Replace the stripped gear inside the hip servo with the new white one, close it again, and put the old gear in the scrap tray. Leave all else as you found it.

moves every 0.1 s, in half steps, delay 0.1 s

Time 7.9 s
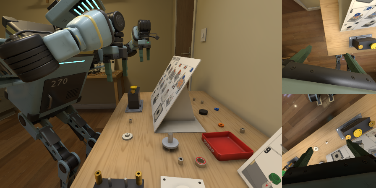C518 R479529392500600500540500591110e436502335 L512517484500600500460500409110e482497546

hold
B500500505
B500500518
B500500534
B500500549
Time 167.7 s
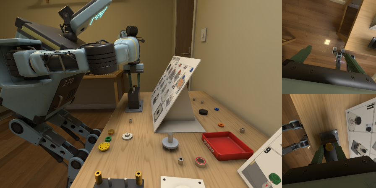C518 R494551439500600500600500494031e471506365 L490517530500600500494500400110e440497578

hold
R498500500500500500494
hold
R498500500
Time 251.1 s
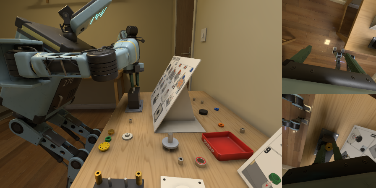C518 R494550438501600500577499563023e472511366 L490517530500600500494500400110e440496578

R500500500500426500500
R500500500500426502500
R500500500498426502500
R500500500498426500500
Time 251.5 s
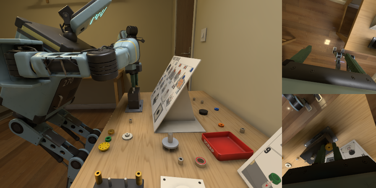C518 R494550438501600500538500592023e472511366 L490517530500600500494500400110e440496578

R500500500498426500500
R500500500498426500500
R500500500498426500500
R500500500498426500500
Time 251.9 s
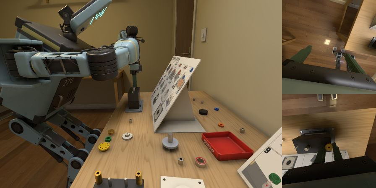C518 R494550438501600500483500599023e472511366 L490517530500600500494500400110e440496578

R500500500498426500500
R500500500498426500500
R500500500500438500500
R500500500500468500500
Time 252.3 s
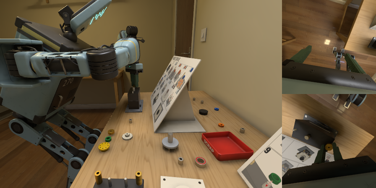C518 R494550438500600500431500572023e472510366 L490517530500600500494500400110e440496578

hold
R500500500500498500500
hold
hold
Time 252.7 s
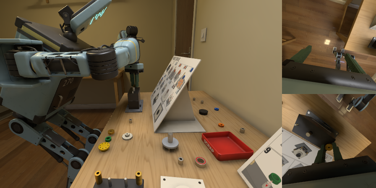C518 R494550438500600500428500569023e472510366 L490517530500600500494500400110e440496578

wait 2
R500498500e500488498
Re500484498
R500500500e500502500
hold
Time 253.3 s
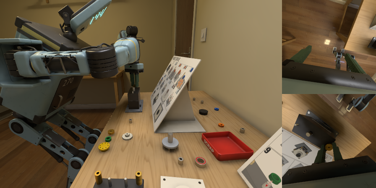C518 R494550438500600500428500569023e472509366 L490517530500600500494500400110e440496578

hold
hold
hold
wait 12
R500500500500500500514
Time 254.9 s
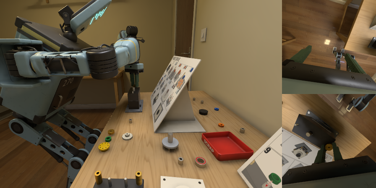C518 R494550438500600500428500569023e472510366 L490517530500600500494500400110e440496578

hold
hold
hold
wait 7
R500500500500508500500
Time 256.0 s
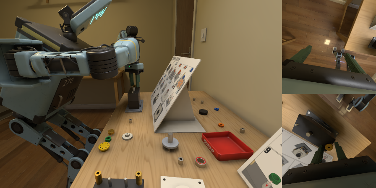C518 R494550438500600500428500569037e472510366 L490517530500600500494500400110e440496578

R500500500500530500500
R500500500500552500500
R500500500500560500500
R500500500500562500500
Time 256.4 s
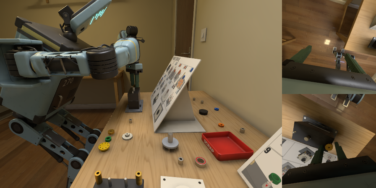C518 R494550438500600500449500586037e472510366 L490517530500600500494500400110e440496578

R500500500502562500500
R500500500502562500500
R500500500500562500500
R498500500500560500500
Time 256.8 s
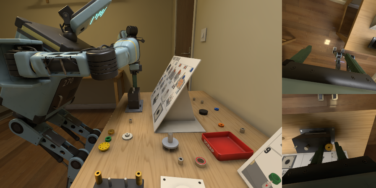C518 R494550438501600500493500600037e472510366 L490517530500600500494500400110e440496578

R498500500500560500500
R500500500500562500500
R502500500500562500500
R500500500500562500500
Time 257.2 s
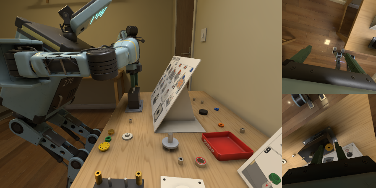C518 R494550438501600500539500592037e472510366 L490517530500600500494500400110e440496578

R500502500500562500500
R500502500500560500500
R500500500500560498500
R500498500500562498500
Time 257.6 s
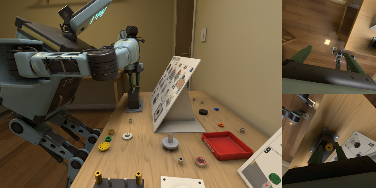C518 R494551438501600500576500565037e472511366 L490517530500600500494500400110e440496578

R500500500502562500500
R500500500502562500500
R500500500500562500500
R500500500500560500500
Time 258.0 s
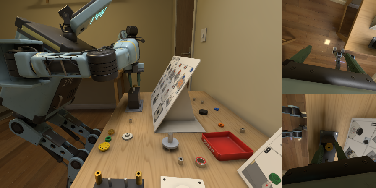C518 R494550438501600500597499524037e472511366 L490517530500600500494500400110e440496578

R500500500500560500500
R500500500500562500500
R500500500500562500500
R500500500500560500500
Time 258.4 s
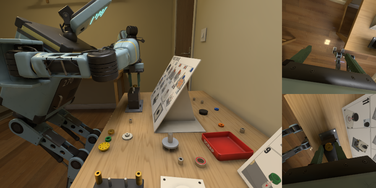C518 R494550438501600499597499478037e472512367 L490517530500600500494500400110e440496578

R500500500500560500500
R500500500502562500500
R500500500502554498500
R500500500500530500500
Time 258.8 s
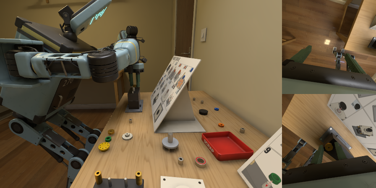C518 R494550438501600500578499437037e472512367 L490517530500600500494500400110e440496578

hold
hold
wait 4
R498500500500500500494
hold
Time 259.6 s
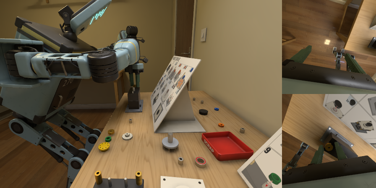C518 R494550438501600499572499431037e472513367 L490517530500600500494500400110e440496578

R500500500500500500494
hold
R500500500500500500494
hold
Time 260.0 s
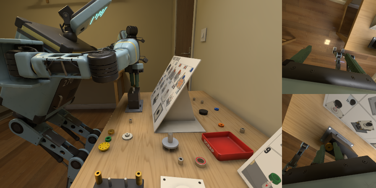C518 R494550438501600499572499431027e472513367 L490517530500600500494500400110e440496578

R500500500500500500494
hold
hold
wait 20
R500500500500490500500
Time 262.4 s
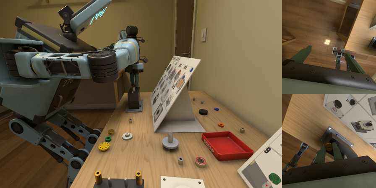C518 R494550438501600499572499431023e472513367 L490517530500600500494500400110e440496578

R500500500500462500500
R500500500500434500500
R500500502500422500500
R500500502500420500500
